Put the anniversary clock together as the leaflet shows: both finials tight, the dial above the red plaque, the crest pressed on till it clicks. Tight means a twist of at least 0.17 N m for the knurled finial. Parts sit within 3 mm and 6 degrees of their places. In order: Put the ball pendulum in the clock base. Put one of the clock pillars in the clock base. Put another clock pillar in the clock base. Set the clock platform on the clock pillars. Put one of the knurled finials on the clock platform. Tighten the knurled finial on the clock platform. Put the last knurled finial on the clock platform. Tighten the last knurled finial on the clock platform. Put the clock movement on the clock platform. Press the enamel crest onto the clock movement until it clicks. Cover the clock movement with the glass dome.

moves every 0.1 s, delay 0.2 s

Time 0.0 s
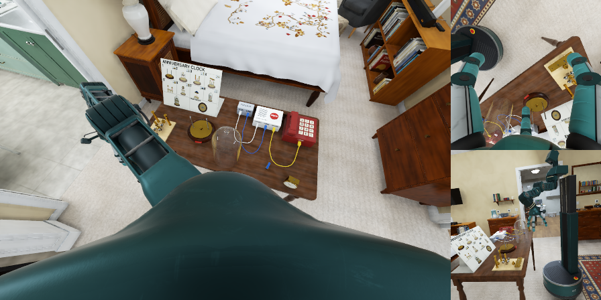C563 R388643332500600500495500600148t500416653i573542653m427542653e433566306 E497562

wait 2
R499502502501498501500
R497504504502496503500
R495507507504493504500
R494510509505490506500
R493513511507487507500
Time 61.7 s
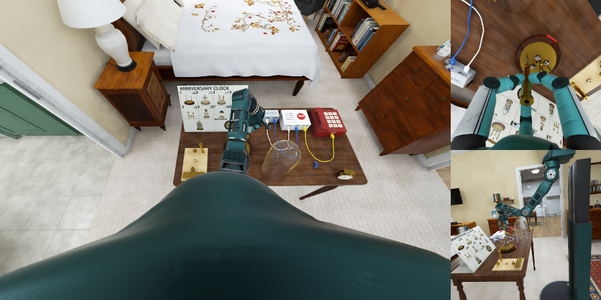C563 R529664368500600500401500485008t500489651i512507651m490506652e502623303 E497562

Rt502516491i478483483m518496490
R499500500t502516490i478483483m518496490
R499499500t502516490i478483483m518496490
R499497500t502516491i478483483m518496490
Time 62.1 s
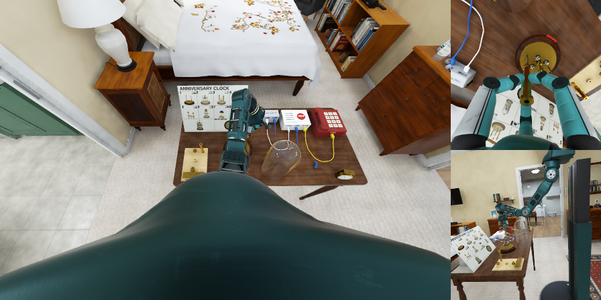C563 R529664368500600500401500485008t500489651i512507651m490506652e502623303 E497562

R498497500t502516491i478483483m518496490
R496498501t502516491i478483483m518496490
R496500501t502516491i478483483m518496490
R498502501t502516491i478483483m518496490
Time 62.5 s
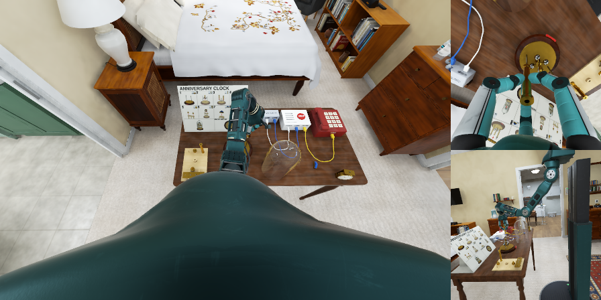C563 R528664368500600500401500485008t500489651i512507651m490506652e502623302 E497562

R500504500t502516491i478483483m518496490
R500505500t502516491i478483483m518496490
R500505499t502516491i478483483m518496490
R500499500t502516491i478483483m518496491
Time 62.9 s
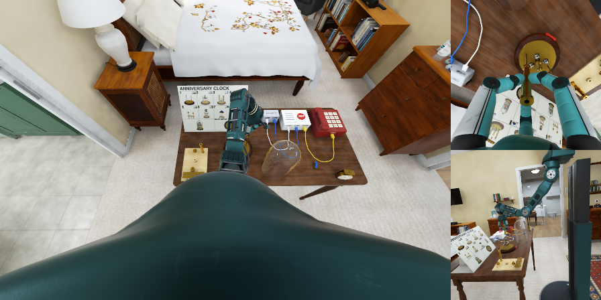C563 R527664369500600500401500485008t500489651i512507651m490506651e501623303 E497562

Rt502516491i478483483m518496491
Rt502516491i478483483m518496491
R500501500t502516491i478483483m519496490
R500500499t502516491i478483483m519496490
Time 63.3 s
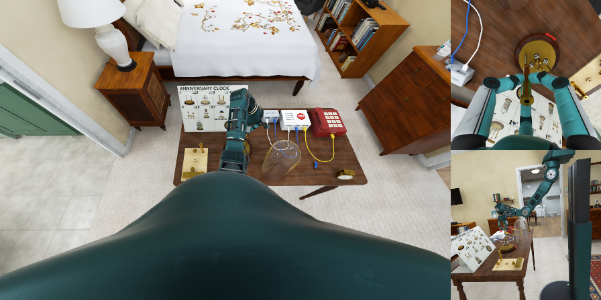C563 R527664369500600500401500485008t500489651i512507651m490506652e501622303 E497562

Rt502516491i478483483m519496490
R500500499t502516491i478483483m519496490
R500499499t502516491i478483483m519496490
Rt502516491i478483483m519496490
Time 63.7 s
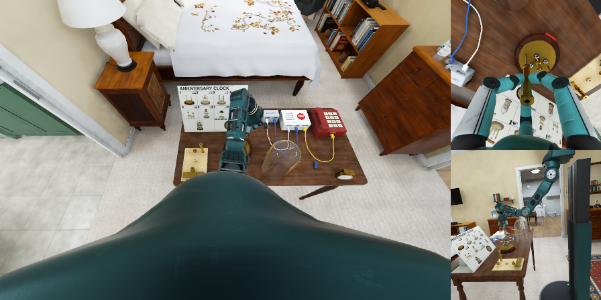C563 R527664369500600500401500485008t500489651i512507651m490506652e501623303 E497562

R501498501t502516491i478483483m519496490
R503499502t502516491i478483483m519496490
R503501502t502516491i478483483m519496490
R502503500t502516491i478483483m519496490
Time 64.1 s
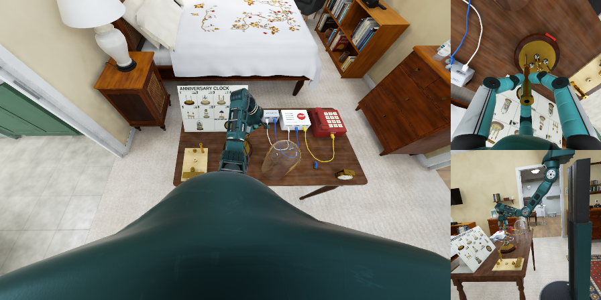C563 R527664369500600500401500485008t500489651i512507651m490506652e501623302 E497562

R500504500t502516491i478483483m519496490
R500505500t502516491i478483483m519496490
R500499500t502516491i479483483m519496490
Rt502516491i479483483m519496490
